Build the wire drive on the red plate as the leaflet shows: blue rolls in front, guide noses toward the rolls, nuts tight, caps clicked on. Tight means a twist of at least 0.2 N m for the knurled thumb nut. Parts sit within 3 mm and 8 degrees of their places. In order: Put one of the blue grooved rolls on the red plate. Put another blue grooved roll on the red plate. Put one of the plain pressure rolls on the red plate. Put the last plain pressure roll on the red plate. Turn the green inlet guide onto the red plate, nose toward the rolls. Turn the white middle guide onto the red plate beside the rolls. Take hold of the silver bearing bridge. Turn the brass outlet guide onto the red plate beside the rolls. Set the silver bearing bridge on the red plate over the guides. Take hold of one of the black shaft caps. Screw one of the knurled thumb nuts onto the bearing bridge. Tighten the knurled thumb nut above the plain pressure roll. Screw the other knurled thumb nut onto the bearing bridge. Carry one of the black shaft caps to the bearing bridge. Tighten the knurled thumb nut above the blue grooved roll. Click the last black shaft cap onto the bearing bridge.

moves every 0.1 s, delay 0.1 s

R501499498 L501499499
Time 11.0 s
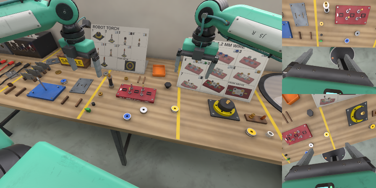C545 R551578357500600500593500463110e616535290 L447574356501600500593499463110e365534312 E522545

E510498
E535494
R500499499 L500499498 E567488
E591483
E596482
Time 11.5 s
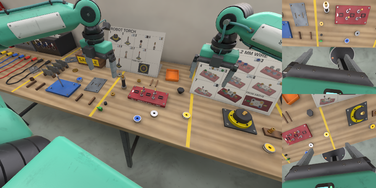C543 R577578343500600500583500444110e626536264 L475575364501600500583499444110e386535339 E534543

E579486
hold
hold
hold
hold
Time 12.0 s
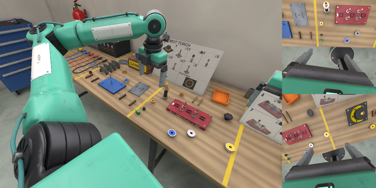C540 R605579317500600500565500424110e631537228 L513576365501600500565499424110e420536365 E550540

hold
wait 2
R509499493 L495498510
R519499486 L489499523500500501500
R529500480 L483499536500499501500
R533502478 L480499544
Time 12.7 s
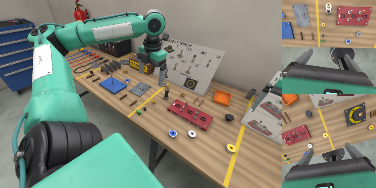C540 R610579314500600500565500424110e634538222 L510576372500600500565500424110e418539365 E550540

R529508481 L478499548
R521513485 L478499549501499500489e495505498
R512515491 L478499550e498501499
R505512495 L478499549501499500481
R501506498 L478499549
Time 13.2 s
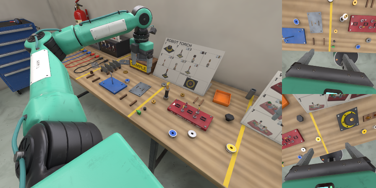C540 R622585307500600500565501424110e637542215 L499576398500600500566499425090e414543364 E550540

L478499549501499501490
L478498549
L478498549501500500491e512491505
L478498550501500500500e515487505
L478499549501499500491
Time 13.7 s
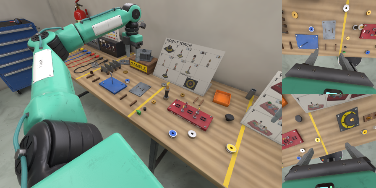C540 R622586307500600500565500424110e637542215 L487576424500600499567499425071e418540365 E550540

L478503548
L480510546501499500492
L484523538
L487537529
L490547520
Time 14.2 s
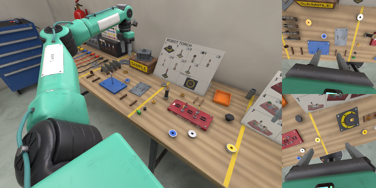C540 R622586307500600500565500424110e637542215 L478583447500600499568499426054e428539369 E550540

L493551513501499501500
L496552508
L498552505
L498552503
L498550501501499499500
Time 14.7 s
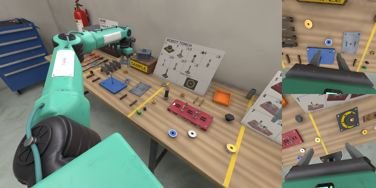C540 R622586307500600500565500424110e637542215 L475611454499600499568500427054e431548372 E550540

L499541499e509511505
L499531499
L501516499501500500500
R500500498 L500506498
hold
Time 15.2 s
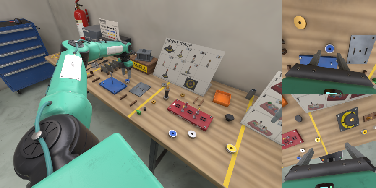C540 R622586307500600500565500424110e638542214 L475629454500600500569500428054e433552373 E550540

hold
hold
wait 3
R500498497 L500497497
L500496497
hold
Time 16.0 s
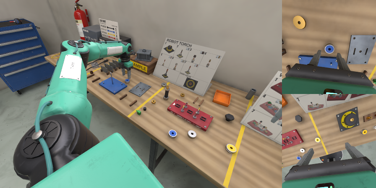C540 R622586306500600500565500424110e638542214 L475629454500600500569500428054e432552372 E550540

hold
hold
L501508500
L503517501
L503521501
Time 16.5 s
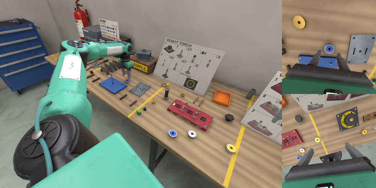C540 R622586306500600500565500424110e638542214 L475631455500600500569500428054e434554373 E550540

L501518499
L499514498
R499499498 L500509498
L500504499
hold
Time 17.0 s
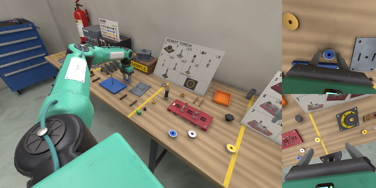C540 R622586306500600500565500424110e638542214 L476639455500600500569500428054e437556374 E550540

hold
L500498498500500500460
L500498498500500500460
L500498498500500500460
L499498498500500500462
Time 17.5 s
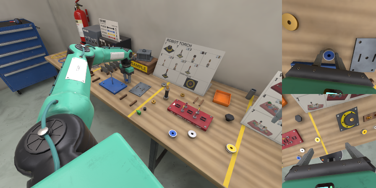C540 R622586306500600500565500424110e638542214 L475639455500600500569500428038e436556374 E550540

hold
L500498499
hold
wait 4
L500485498
L500470497
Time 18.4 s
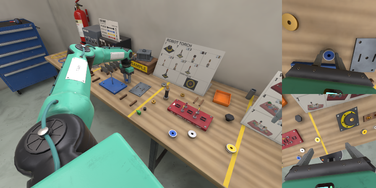C540 R622586306500600500565500424110e638542214 L476638455500600500569500428038e436556373 E550540

L503456492
L508451485
L515456473
L522468462500500500500
L526483455
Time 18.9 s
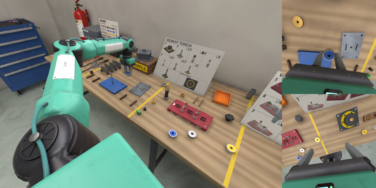C540 R622586306500600500565500424110e638542214 L481617445500600501569500428038e425550370 E550540

L528493452
L528498450
L529499449
L529499449e497498498
L530499450e503495501
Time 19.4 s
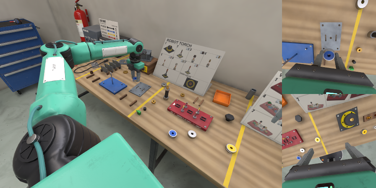C540 R622586306500600500565500424110e638542214 L496616420500600501569501428038e419551367 E550540

L533499452
L536499454
L539500459
L543499463
L547499467500500500500e537487513
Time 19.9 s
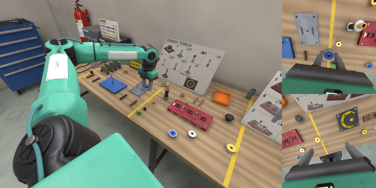C540 R622586306500600500565500424110e638542214 L515615398500600500569500428038e426548370 E550540

L550499470e543486513
L550498473e547488512
L550499474e548492510
L550499474e551492508
L550499474e551491505
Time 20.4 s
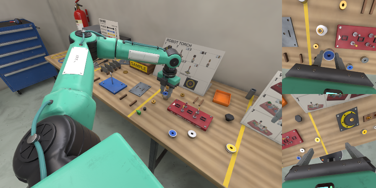C540 R622586306500600500565500424110e637542214 L541616384499600500569501428038e450543376 E550540

L547500475
L542502478
L531506484
L518510489
L507508495
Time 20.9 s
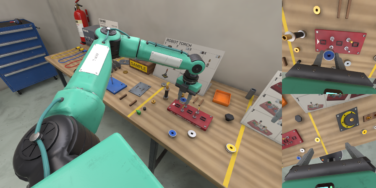C540 R622586306500600500565500424110e637542215 L560619375499600500569500428038e468542376 E550540

hold
hold
L499499499
L500499499
hold
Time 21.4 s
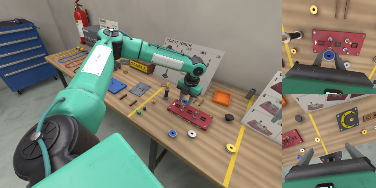C540 R622586306500600500565500424110e637542215 L560620374500600500569500428038e469542376 E550540

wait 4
L499499499
hold
hold
hold
L499503497
L499507496
L500508497
L501507499
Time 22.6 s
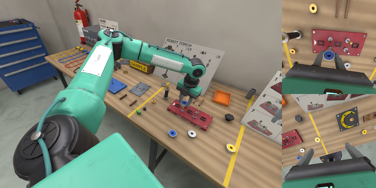C540 R622586306500600500565500424110e637542215 L560623374500600500569500428038e470544376 E550540

L501508500e506502500
L500511499e506503500
L499513498e506504500
L499513498
L500513499
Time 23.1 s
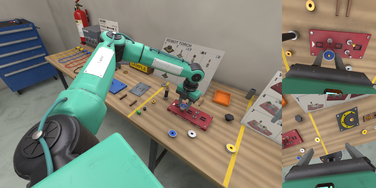C540 R622586306500600500565500424110e637542215 L560629374500600500569500428038e471545377 E550540

L499512499
L499507499
hold
hold
hold
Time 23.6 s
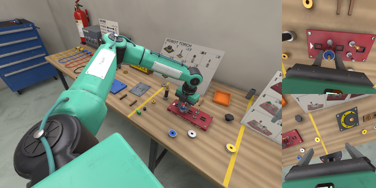C540 R622586307500600500565500424110e637542215 L561632374500600500569500428038e472547377 E550540

L499503499501500500510
L499503499501500500508
L500501499500500500500
hold
hold
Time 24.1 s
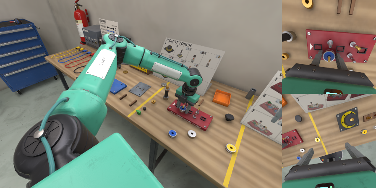C540 R622586306500600500565500424110e637542215 L560633374500600500569500428046e472547377 E550540

hold
hold
L499486499
L500472499
L500458498
L498454495e496480497
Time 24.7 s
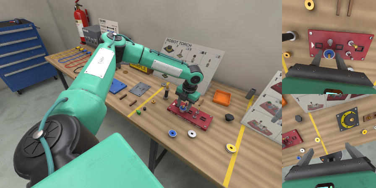C540 R622586306500600500565500424110e637542214 L560626374500600500569500428046e470544376 E550540

L490466482
L481484466500500500504
L475496456
L474499453500500500505
L474503452e489499500
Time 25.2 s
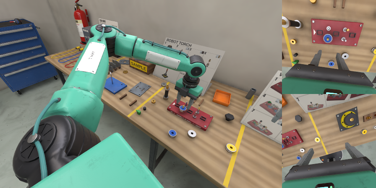C540 R622586306500600500565500424110e637542215 L552614360500600501569500428054e461539376 E550540

L475507453e493499500
L478518459e499504501
L482529467e504511502
L488532480e507513502
L494527491
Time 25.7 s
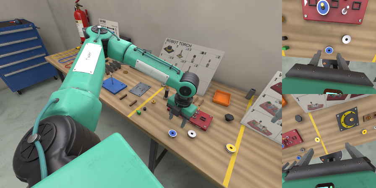C540 R622586307500600500565500424110e637542215 L541624340500600501569500428054e460542377 E550540

L498515497
L500506498
hold
hold
hold
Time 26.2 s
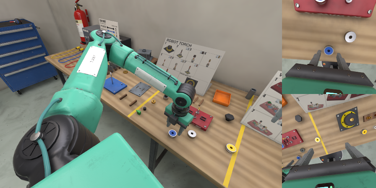C540 R622586306500600500565500424110e637542215 L541630339500600500569500428054e461544377 E550540

L499507499
L498516498
L498519498
L500517499
L500513499
